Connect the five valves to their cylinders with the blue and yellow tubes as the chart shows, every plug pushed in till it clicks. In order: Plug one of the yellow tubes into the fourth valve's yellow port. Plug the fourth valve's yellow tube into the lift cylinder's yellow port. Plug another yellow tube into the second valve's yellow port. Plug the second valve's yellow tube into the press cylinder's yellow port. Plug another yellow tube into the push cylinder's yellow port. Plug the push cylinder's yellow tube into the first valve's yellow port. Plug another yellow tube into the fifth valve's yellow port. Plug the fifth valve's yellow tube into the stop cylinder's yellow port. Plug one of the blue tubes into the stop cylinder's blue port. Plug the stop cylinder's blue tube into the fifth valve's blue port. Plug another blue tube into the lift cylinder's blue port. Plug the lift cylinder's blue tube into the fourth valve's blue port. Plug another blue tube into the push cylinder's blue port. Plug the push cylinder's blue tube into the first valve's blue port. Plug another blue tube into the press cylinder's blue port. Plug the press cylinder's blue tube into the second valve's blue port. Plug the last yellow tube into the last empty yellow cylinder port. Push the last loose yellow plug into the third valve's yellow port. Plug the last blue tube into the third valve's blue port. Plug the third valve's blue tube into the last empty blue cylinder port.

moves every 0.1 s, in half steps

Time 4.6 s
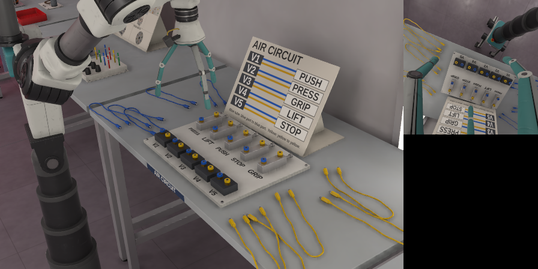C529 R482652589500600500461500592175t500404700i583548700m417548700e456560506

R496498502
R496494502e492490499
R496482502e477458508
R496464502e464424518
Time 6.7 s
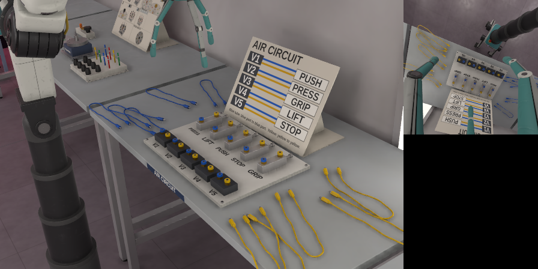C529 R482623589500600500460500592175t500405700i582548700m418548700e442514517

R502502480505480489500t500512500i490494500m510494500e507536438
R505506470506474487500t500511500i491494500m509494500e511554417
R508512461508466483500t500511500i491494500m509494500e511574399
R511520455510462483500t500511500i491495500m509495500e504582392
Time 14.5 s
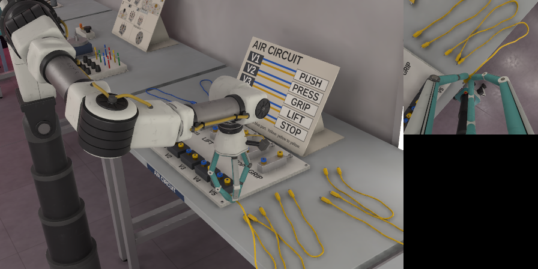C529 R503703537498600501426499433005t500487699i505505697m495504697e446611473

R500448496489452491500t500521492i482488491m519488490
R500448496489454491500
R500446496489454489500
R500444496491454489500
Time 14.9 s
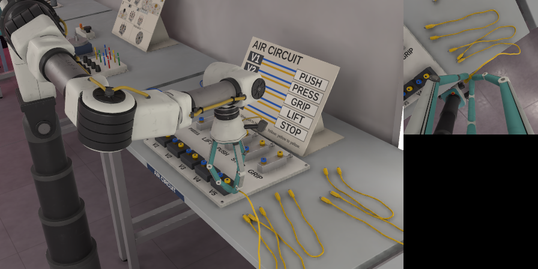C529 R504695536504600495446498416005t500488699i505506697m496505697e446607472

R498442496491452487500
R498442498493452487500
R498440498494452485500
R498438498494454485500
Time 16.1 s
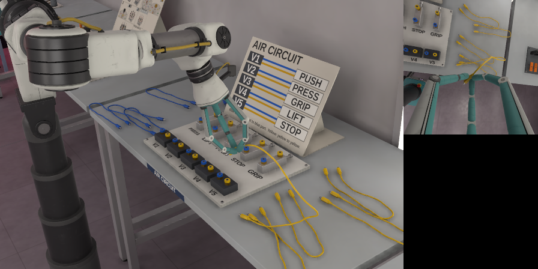C529 R507665535533594502522495403005t500488699i505506697m496506697e431573465

R495434509506454481500t500523491i478484488m521484488
R495436511506456479500t500525489i475482486m524482486
R494438515508456479500t500522491i479484488m521484488
R494442519509456477500t500521492i481486490m518486490
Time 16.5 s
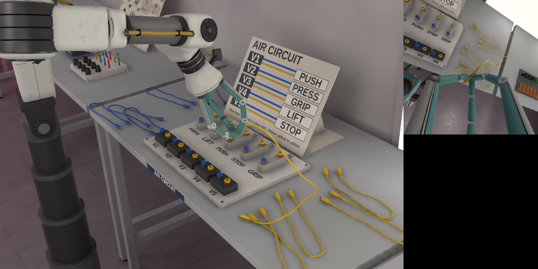C529 R507655537541590515545494411005t500489698i505506697m496506697e420561465

R491446525511458477500t500520493i482486491m517486491
R489452531513458477500
R486458539515460475500
R485472549519460476500
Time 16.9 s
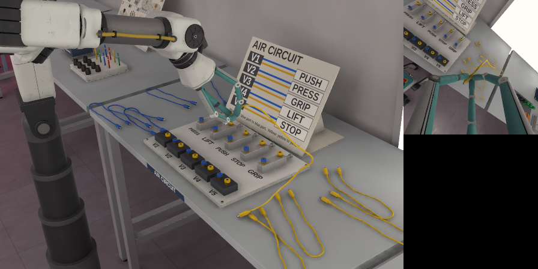C529 R506646543547583531564492424005t500488699i505506697m496506697e409558464

R481484560521462474500
R476504576523464474500
R470524589525468473500
R465546601527474471500
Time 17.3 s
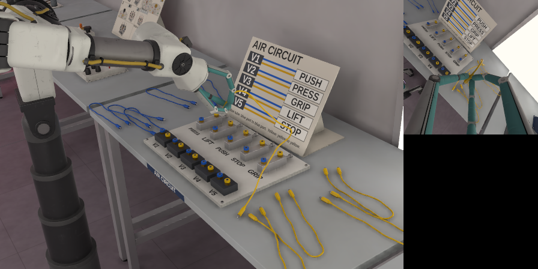C529 R503645555550571550577490438005t500488699i505506697m496506697e405565461

R464562605529480473500
R466560593525488477500
R469550579520492484500e568516507
R475544562513498487500e569506514
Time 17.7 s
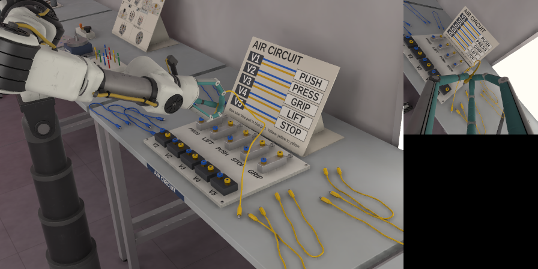C529 R498654569553555564581488443005t500488699i505506697m496506697e413571460

R480540556511500489500e567522513
R482546554511504487500
R476564568516506482500
R469586581523512478500
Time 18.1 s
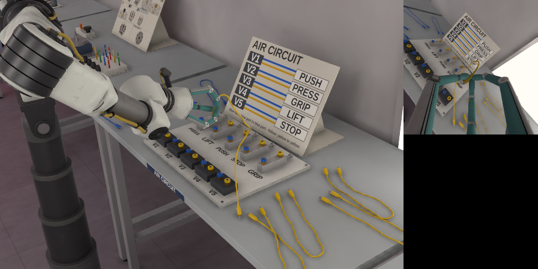C529 R495661578557547568580486442005t500488699i505506697m496506697e425577462

R464604585525520475500
R463610578525526473500
R465606565521532472500
R470596549519536472500
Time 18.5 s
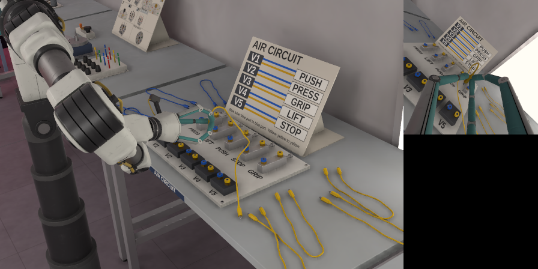C529 R491678591570528565571484431005t500488699i505506697m496506697e441609469

R476586534517536476500i481486490
R482580520512532479500
R487580511508522487500
R491580505
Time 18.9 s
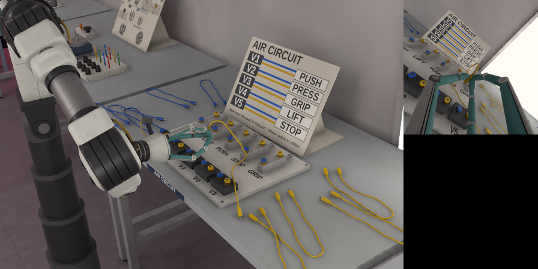C529 R489691595583514554555483418005t500488699i505506697m496506697e442636481

R496574502500506498500
R498564502
R498548502
R498534502
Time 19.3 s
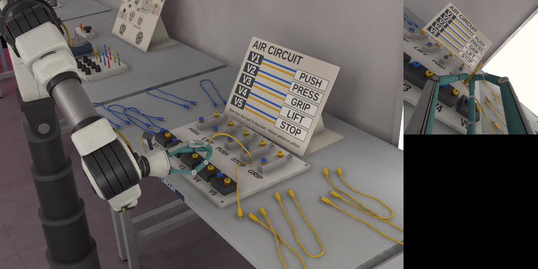C529 R489702595585512551553482417005t500488699i505506697m496506697e441643485

R498520502
hold
hold
hold
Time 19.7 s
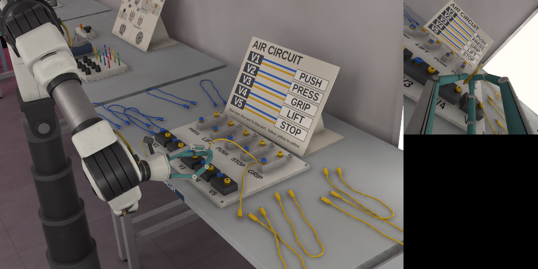C529 R489705595585513551553482417005t500488699i505506697m496506697e441644486

hold
R496502500500500502500
R494506499502500502500
R492510497504500504500
R492512499505500507500
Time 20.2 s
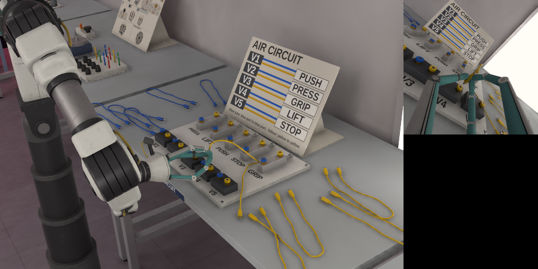C529 R489706594585514551553484417005t500488699i505506697m496506697e441645486

R492514499505500507500
R494512499503500506500
R500510500
R504508502502500502500
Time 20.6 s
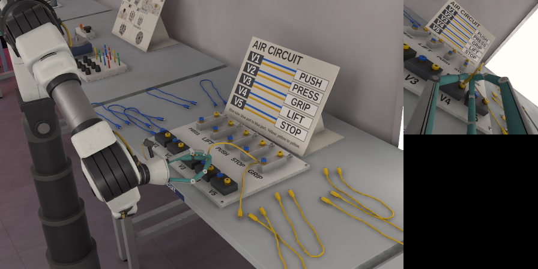C529 R488708594584516552554488417005t500488699i505506697m496506697e440645486

R508506503
R508506505
R504506504
R500508502t500523491i478484488m520485489
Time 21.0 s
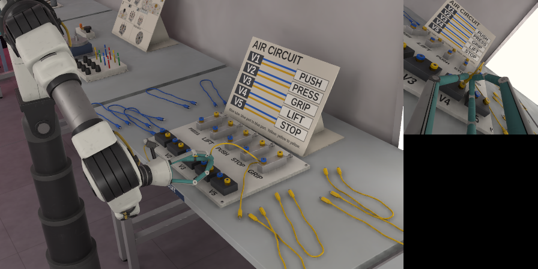C529 R490710594584515552554489416005t500488699i505506697m496506697e441645487

R496510502t500525490i474482486m523482487
R494512499t500528488i471480483m526481484
R494514501
R496516502
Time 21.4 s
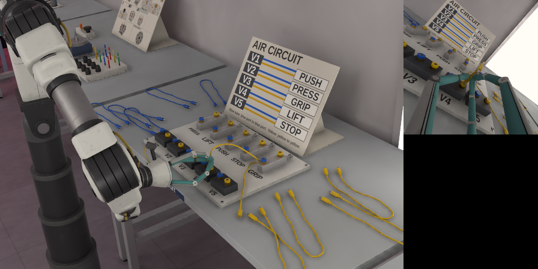C529 R490710594584515552554489416005t500489698i506507697m497506697e441646487

R496516500m525480485
R496518500
R494518497
R494518495
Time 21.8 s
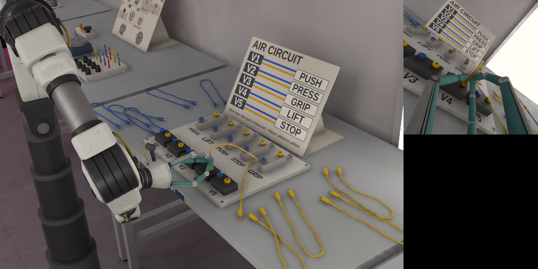C529 R489711595584514552554489416005t500489698i506507697m499506697e440647488

R498518496
hold
R502514498
R502516500
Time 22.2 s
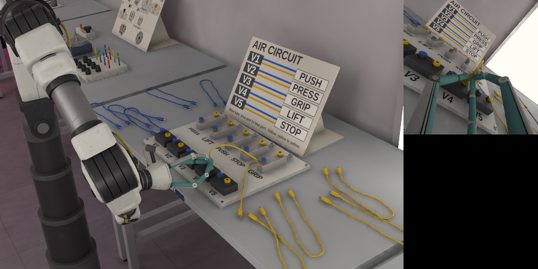C529 R489712595584514552554489416005t500489698i507507697m499506697e440647488

R500516500
R498516500
R498516498
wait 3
R498508498
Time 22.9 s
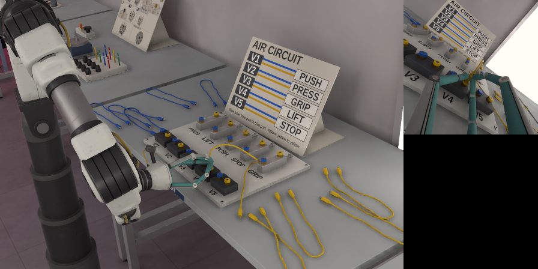C529 R489712595584514552554489416006t500489698i507507698m500506696e440647488

R500498498
R498494498
R498490498
Ri471481484m525481484
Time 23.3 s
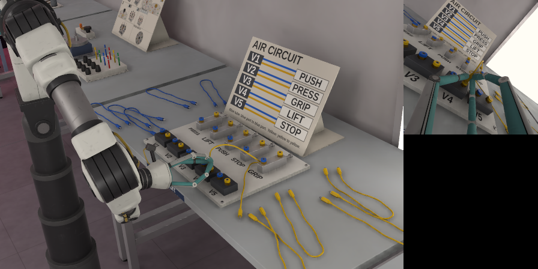C529 R489712594584515552554489416005t500489698i506506697m498506697e440647487

hold
hold
Rt500521492i478486489m519485489
Rt500507498i492495497m507495497
Rt500499500i501500500m499500500
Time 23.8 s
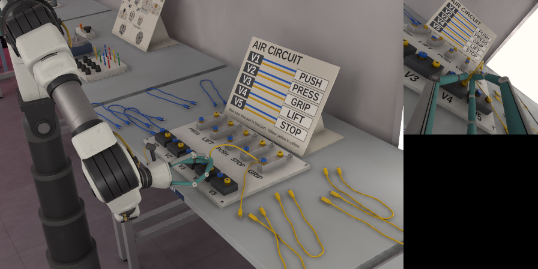C529 R489712594584516552554489417006t500487699i506506698m497506697e440646487

Rt500499500i501501500m499501500
Rt500499500i502501500m499501500
Rt500499500i502501500m499501500
Rt500498499i503501500m498502500
Rt500498499i502501500
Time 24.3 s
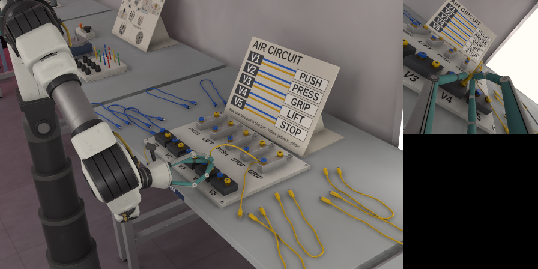C529 R489711594584516552554489416012t500484699i509508698m495507698e440646487

hold
Ri502501501m494501501
R496498502t500500501i504501501m492501501
R485496494t500499501m493501501
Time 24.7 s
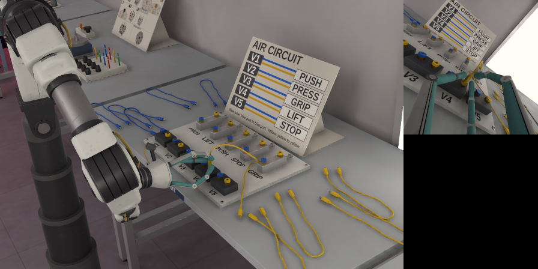C529 R489711594584516552554489416019t500483699i513509699m488509698e440646487

R471490487i503500501m496500501
R458468477m498500501
R453444473m498500501
R454410475
